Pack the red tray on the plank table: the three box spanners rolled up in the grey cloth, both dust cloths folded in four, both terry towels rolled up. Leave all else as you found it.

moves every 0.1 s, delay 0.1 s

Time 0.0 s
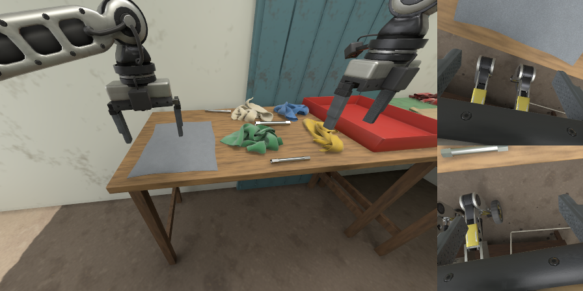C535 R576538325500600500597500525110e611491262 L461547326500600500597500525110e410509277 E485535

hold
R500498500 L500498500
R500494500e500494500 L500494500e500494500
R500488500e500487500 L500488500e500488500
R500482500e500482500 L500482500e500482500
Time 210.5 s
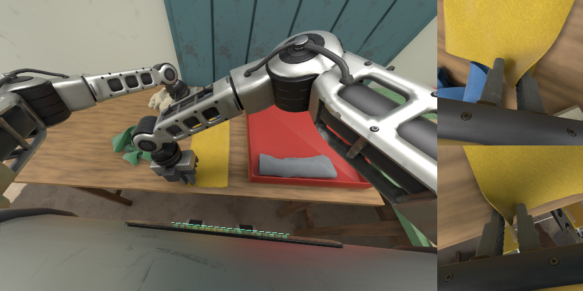C558 R477613287523596484597476496016e529530299 L484613354547588497412547505016e411546303 E505558

R497497500e502506500 L496498500
R493494500e497505498 L490494500
R491491500e496506498 L485491500
R492486500500500500504e498506499 L483488501500500500504
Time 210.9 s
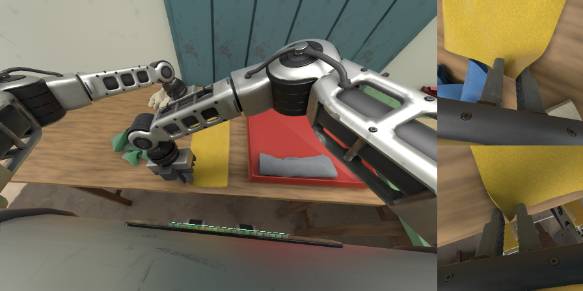C558 R475611287524596484597476496016e529532299 L481611354547588497412547505016e410545303 E505558

R496479502e502500501 L482481500
R502472504 L483474497500500500503
R508475505501496501500 L488477495498496500500
R514485504502489504504 L495485494495490501500
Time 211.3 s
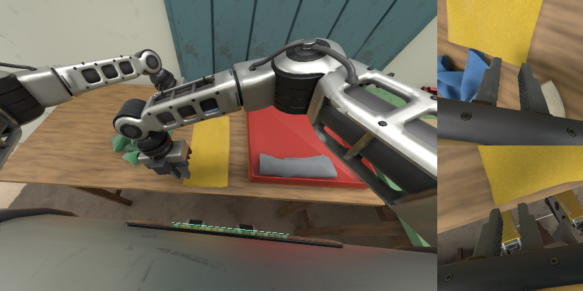C558 R474602288523596485597476496020e530531300 L474602353547588498412547505022e404541300 E505558

R517492505502485506500 L499491492493486502500
R518493506502484506500 L500494490493485502504
R517494507502483505500 L499495490494485501500
R516495508503483505505 L500495489494485501500
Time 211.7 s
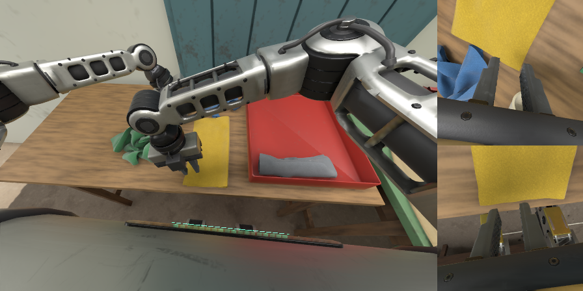C558 R481598290518598492597484517024e540527303 L473598349545589499412544483026e400539298 E505558

R516495510503484506500 L500495489493485502500
R516495510502484506500 L500496489493486502505
R516496511502484505500 L500497489493486501500
R515496511502484505504 L499497488493485501500
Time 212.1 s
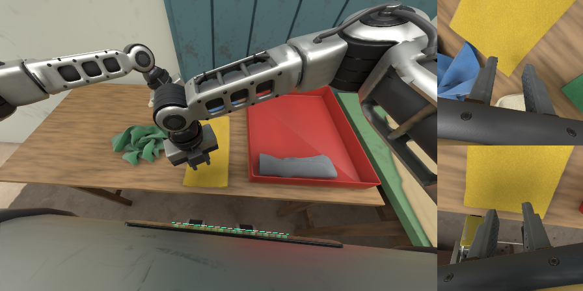C558 R488596294510599500591491539029e550524304 L473597345543590500417540460031e397537296 E505558

R515496512502484506500e526493499 L499497488494485502500
R515497512502484506500 L500497488494485502504e495495497
R515497512503484506500 L500497488493485501500e495493497
R514497512503484506504 L500497488493486501500
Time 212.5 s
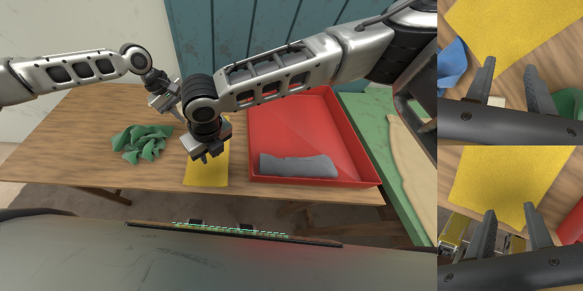C558 R494593300501600505580496560033e562521304 L473595340541591501428533439035e395535295 E505558

R514498512502484505500 L499498488493486502500
R514498512502484505500 L499498488493485502504
R514498513502484506500 L500498488493485501500
R514497513502484506505 L500498488494485501500
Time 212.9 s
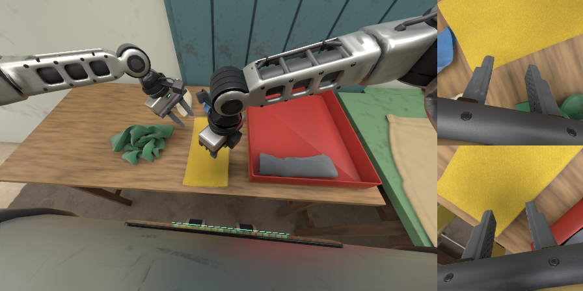C558 R500592305491599507563500577037e574521302 L473594334539592500443525422039e393533293 E505558

R514498513503484506500 L500498488494485502500
R514498512503484506500 L499498488493486502505
R514498512502484505500 L499498488493486501500
R513498513502484505504 L500499488493485501500
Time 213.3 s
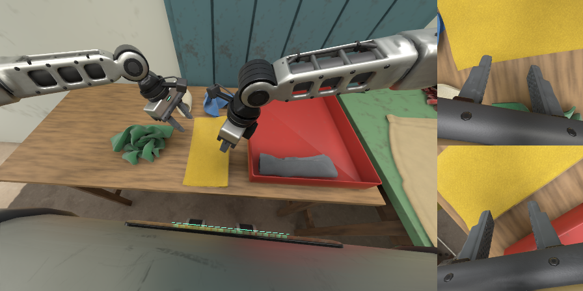C558 R506591310480598508543502590042e586522297 L473593329537593500461515409044e391532292 E505558

R513499513503483506500 L500499488493485502500
R513500513503483506500 L500499487493486502504
R513501513502484506500 L499500488494485501500
R512502513502484506500 L499502488494485501500
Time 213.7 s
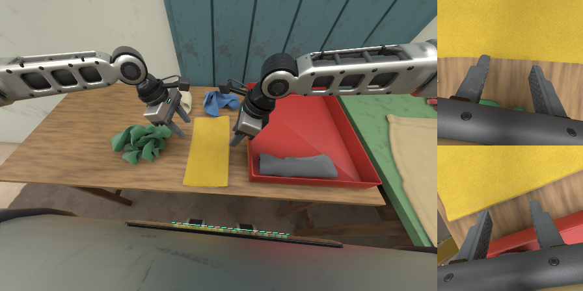C558 R512591316471595505520501598046e595524292 L473592324535594499481506402048e390532291 E505558

R509502509502488504500 L500503492495490501500
R505502504501495501505
L500500499
L500500499500500500500
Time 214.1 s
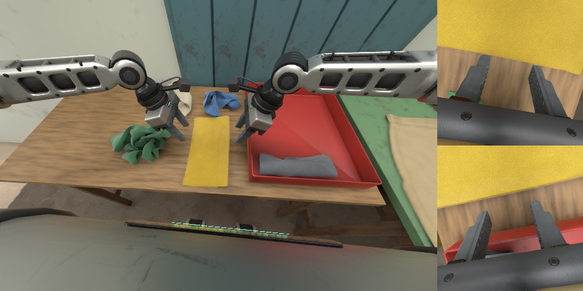C558 R515592319466594502507500600048e599527289 L472593321534594498493500400048e390532290 E505558

R500500500500500500497
L500500500
hold
hold
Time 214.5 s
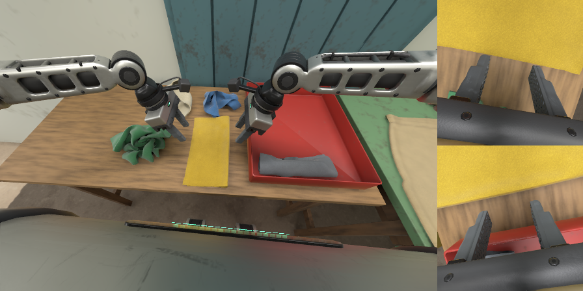C558 R515592319466594502507500600048e599527289 L472593321534594498493500400048e390532290 E505558

R494507500500500497500e490497507 L505506500500500503500e507498508
R488514501500500495500 L510513500500500505500
R485517501500500494500 L511517501500500506500
R487518501499500494500 L509517500500500506500
